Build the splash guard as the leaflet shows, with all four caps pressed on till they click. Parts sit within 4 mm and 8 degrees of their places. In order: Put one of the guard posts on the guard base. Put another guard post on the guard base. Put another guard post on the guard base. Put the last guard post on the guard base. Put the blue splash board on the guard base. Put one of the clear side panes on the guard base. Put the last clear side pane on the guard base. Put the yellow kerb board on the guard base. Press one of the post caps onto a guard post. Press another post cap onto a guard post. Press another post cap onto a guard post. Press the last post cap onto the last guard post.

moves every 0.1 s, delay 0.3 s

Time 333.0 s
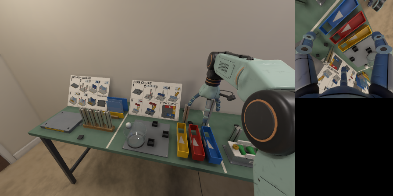C530 R576590365500600500401500484142t500418647i571541647m429541647e560534280 E491529

hold
E509502
E531506
E562512
E595518
E621524
E638527
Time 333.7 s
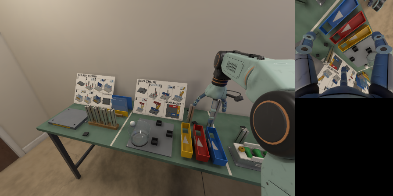C531 R591589356500600500400500495142t500418647i571541647m429541647e565533273 E497531

E644528
E635526
E615522
E585517
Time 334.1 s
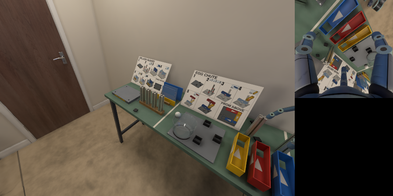C537 R648586288500600500413500549142t500418647i571541647m429541647e582530232 E529537

E549510
hold
hold
hold
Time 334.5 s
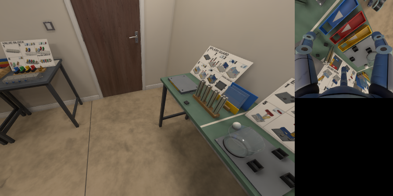C542 R661584224500600500440500580142t500418647i571541647m429541647e578528199 E553542

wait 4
B500501500
B501503499
B502505498
B502507498
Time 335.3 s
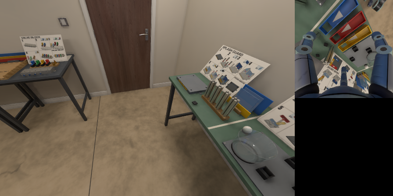C542 R661584219500600500443500582142t500418647i571541647m429541647e577528197 E555542

B502508498
B503510497
B504512497
B505514496
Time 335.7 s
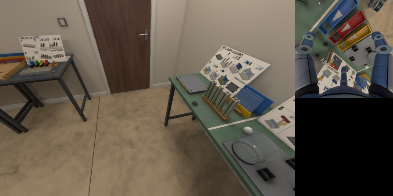C542 R661584219500600500443500582142t500418647i571541647m429541647e577528198 E555542

B505516496
B505518495
B506519495
B506521494
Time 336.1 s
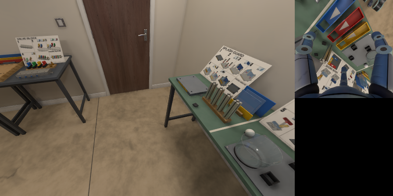C542 R661584219500600500443500582142t500418647i571541647m429541647e577528198 E555542

B507522494
B507524493
B508526493
B508527492
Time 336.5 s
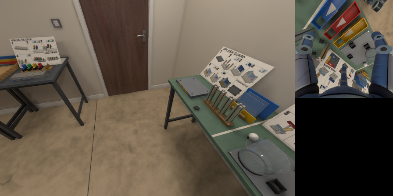C542 R661584219500600500443500582142t500418647i571541647m429541647e577528198 E555542

B509528492
B510530492
B510531492
B510532491
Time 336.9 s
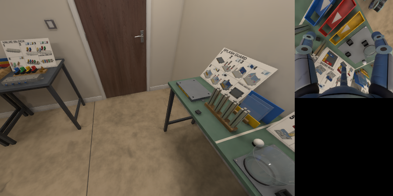C542 R661584219500600500443500582142t500418647i571541647m429541647e577528199 E555542

B510532491
B510535490
B511535490
B511536490
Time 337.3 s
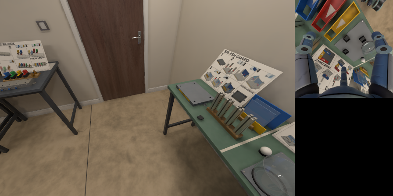C542 R661584219500600500443500582142t500418647i571541647m429541647e577528199 E555542

B512537490
B512537489
B512538489
B512539489
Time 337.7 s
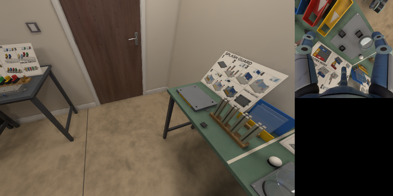C542 R661584219500600500443500582142t500418647i571541647m429541647e577528199 E555542

B512540489
B512540489
B513541489
B513541489
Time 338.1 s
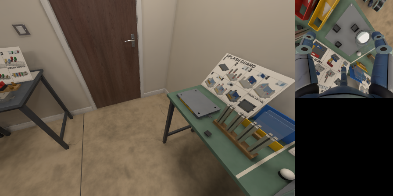C542 R661584219500600500443500582142t500418647i571541647m429541647e577528199 E555542

B513541488
B513540488
B513541489
B513541489
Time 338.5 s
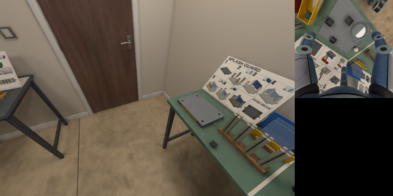C542 R661584219500600500443500582142t500418647i571541647m429541647e577528199 E555542

B512540489
B512540489
B512539489
B513539489
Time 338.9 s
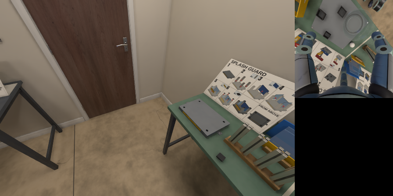C542 R661584219500600500443500582142t500418647i571541647m429541647e577528199 E555542

B512538489
B512537489
B511537490
B511536490
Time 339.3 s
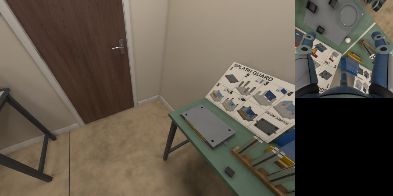C542 R661584219500600500443500582142t500418647i571541647m429541647e577528199 E555542

B511535490
B511534490
B510534491
B510532491
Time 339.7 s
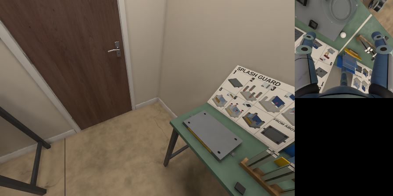C542 R661584219500600500443500582142t500418647i571541647m429541647e577528199 E555542

B510531492
B509530492
B509528492
B508526492
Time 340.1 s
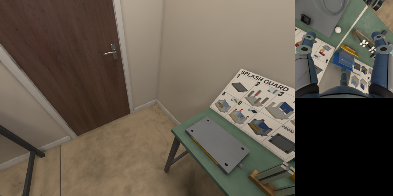C542 R661584219500600500443500582142t500418647i571541647m429541647e577528199 E555542

B508526493
B507524493
B507523494
B507521494
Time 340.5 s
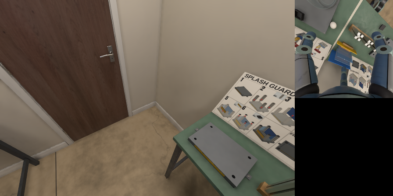C542 R661584219500600500443500582142t500418647i571541647m429541647e577528198 E555542

B506520495
B505518495
B505516496
B505514496
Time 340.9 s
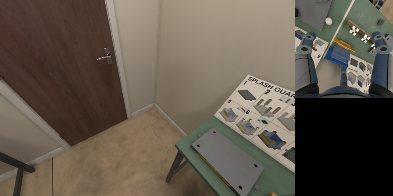C542 R661584219500600500443500582142t500418647i571541647m429541647e577528198 E555542

B504512496
B503510497
B502509498
B502507498
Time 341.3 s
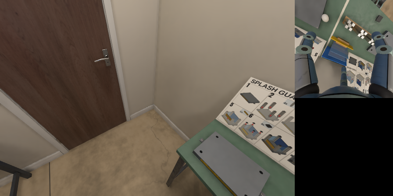C542 R661584219500600500443500582142t500418647i571541647m429541647e577528198 E555542

B502505498
B501503499
hold
hold
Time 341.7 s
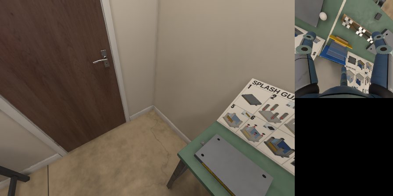C542 R661584219500600500443500582142t500418647i571541647m429541647e577528197 E555542

hold
hold
hold
E499500
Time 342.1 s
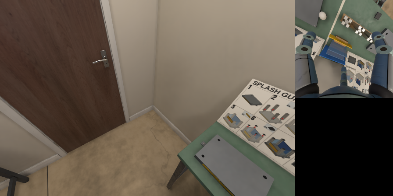C542 R661584219500600500443500582142t500418647i571541647m429541647e577528197 E555542

E485501
E458504
E425507
E393510
E370512
E357513
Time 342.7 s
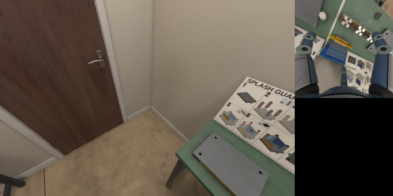C543 R661584235500600500435500576142t500418647i571541647m429541647e580528205 E549543

E355513
E366512
E387510
E418507
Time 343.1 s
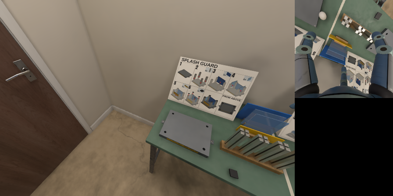C546 R632583317500600500405500530142t500418647i571541647m429541647e579527249 E517545

hold
hold
hold
hold
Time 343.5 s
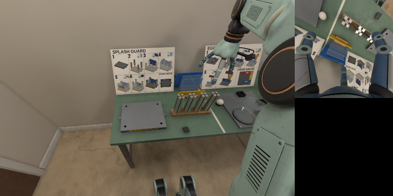C548 R576582366500600500401500484142t500418647i571541647m429541647e560526281 E491548

hold
hold
hold
R497501498500504500500t500508500i493496500m507496500
R493503496500508500500t500512500i490494500m510494500
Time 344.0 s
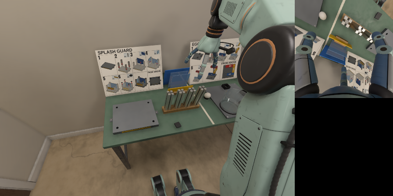C548 R570582369500600500402500480142t500418647i571541647m429541647e557526284 E488548

R489503494500512500500t500511500i490495500m510495500
R487503493500515500500t500508499i491495499m509495499
R485504492500517500500t500506500i491495500m509495500
R485505491500517500500t500505500i491494500m509494500
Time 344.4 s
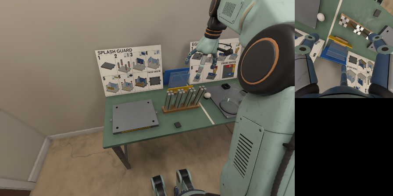C548 R567583368500600500400500491125t500429647i561535647m439535647e556524282 E488548

R486504491500517500500t500506500i490494500m510494500
R487505491500517500500t500507500i490494500m510494500
R486505491500517500500t500508500i490494500m510494500
R486505492500517501500t500508500i490494500m510494500
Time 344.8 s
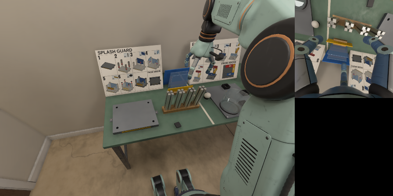C548 R561584364500600500401500517104t500437647i550529647m450529647e554522277 E488548

R486505492500517501500t500508500i490494500m510494500
R486505491500517500500t500508500i489494500m511494500
R485505490500518500500t500509500i495498500m505498500
R485504491500517500500t500511500i495497500m505497500
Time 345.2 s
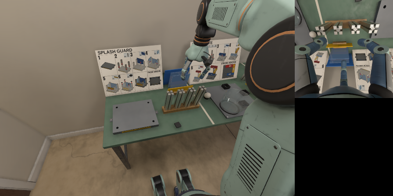C548 R555587361500600500409500541078t500447647i538522647m462522647e552520273 E488548

R486504491499517500500t500512500
R486504491500517501500t500503499i494496498m506496498
R486504491500517501500t500513496i482489493m518489493
R486503491500517500500t500504499i495498499m505498499
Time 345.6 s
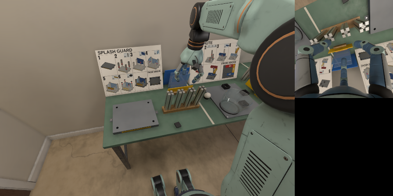C548 R548589356501600500423500564059t500459647i531518647m468518647e550518270 E488548

R486504492500517500500t500512498i490494497m510494497
R487505492500516500500t500497502i510506503m490506503
R487505492500517500500
R486505491500517501500i510506503m490506503
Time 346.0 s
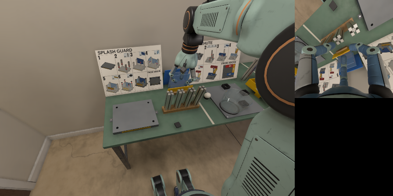C548 R542591352500600500443500582038t500468645i521512644m479512644e549516266 E488548

R486505491500517501500
R487505492500516500500
R489504494499513500500
R492502496499509501500
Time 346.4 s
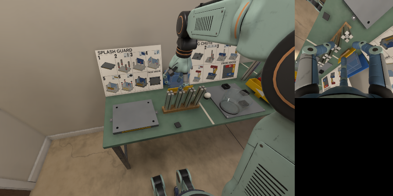C548 R536593349500600501466500594053t500465646i530517646m470517646e549515264 E488548

R496501498500505501500
R499500499500502500500
hold
hold
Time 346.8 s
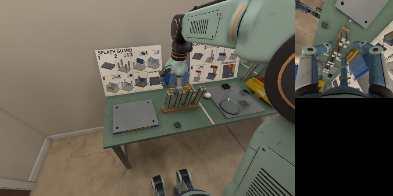C548 R533594347500600500480500598054t500465646i530517647m470517647e548515263 E488548

R500504501
R499508501
R498513502
R499515503
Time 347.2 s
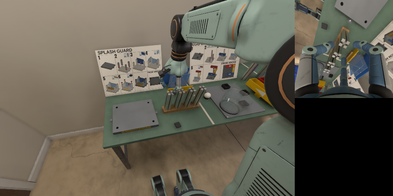C548 R532595347500600500481500598054t500465646i530517647m470517647e548515263 E488548

R499517502
R499518502
R499518501
R500517500
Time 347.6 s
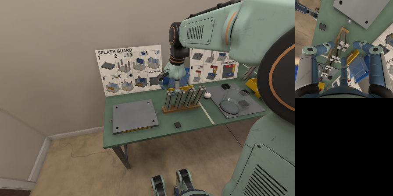C548 R532601348500600500481500598054t500465646i530517647m470517647e548516265 E488548

R500513500
R501510500
R500506500
hold
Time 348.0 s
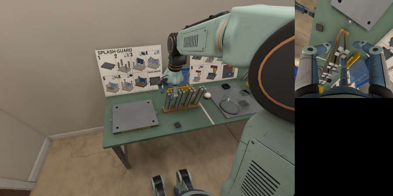C548 R532608348500600500481500598054t500465646i530517647m470517647e547517268 E488548

R500500500
hold
Rt500505500i496497500m504497500
hold
Ri495497500m505497500
Rt500504500i495498500m505498500
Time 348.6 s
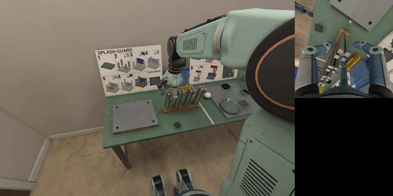C548 R532610348500600500481500598054t500465646i530517647m470517647e547517268 E488548

Rt500504500i495498500m505498500
Rt500504500i495498500m505498500
Rt500504500i495497500m505497500
Rt500504500i496497500m505497500
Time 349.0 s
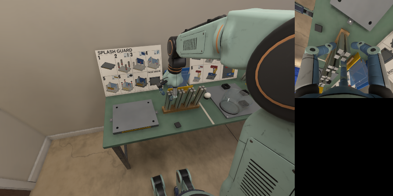C548 R532610348500600500481500598041t500471646i524514647m475514647e547517268 E488548

Rt500502501i500499500m500499500
Rt500508497i489493495m512493495
Rt500517492i478487487m522487487
Rt500523488i470483480m530483480
Ri471485481
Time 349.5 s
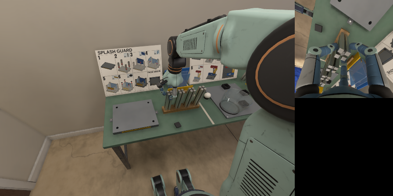C548 R532609348500600500481500598033t500475647i521512647m479512647e547517268 E488548

Rt500520490i471486482m529486482
hold
Ri471487482
hold
R500498500
R500493500
R500486499
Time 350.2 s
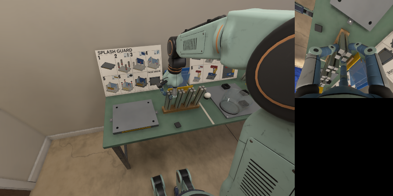C548 R532610348500600500481500598028t500478645i520510646m480510646e547517268 E488548

R499478500
R497474501
R490479501
R482488501i470488482m530487482
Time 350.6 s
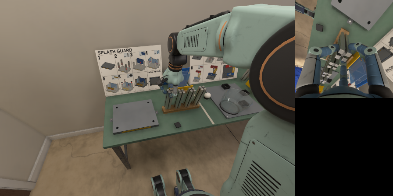C548 R532604348500600500481500598028t500478645i520510646m480510646e548517266 E488548

R474495501
R471499502
R470501501
R470502501
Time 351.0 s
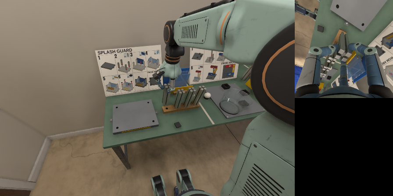C548 R524598349500600500481500598028t500479645i520511646m480511646e546517267 E488548

R469502501
R469501501
R468501501
R468501501
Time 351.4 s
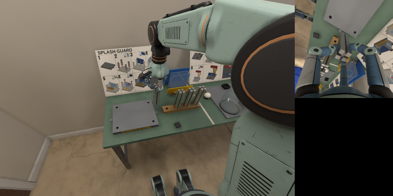C548 R511598349500600500481500598028t500479645i520511646m480511646e542519270 E488548

R468501501
R469501502t500518491i470488482m531488481
R468502502
R469502502
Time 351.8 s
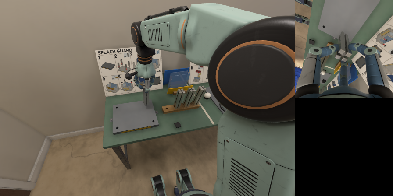C548 R497599350501600500481500598028t500479645i520511646m480511646e537522274 E488548

R469501501
R469501500
R469502500
R470502502i469489482
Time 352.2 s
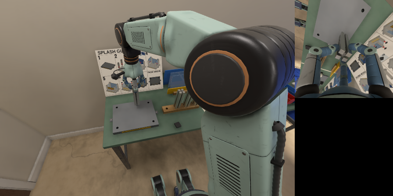C548 R483600350500600500481500598028t500479645i520511646m480511646e531526279 E488548

R469501503
R469501502
R475501501
R482501500
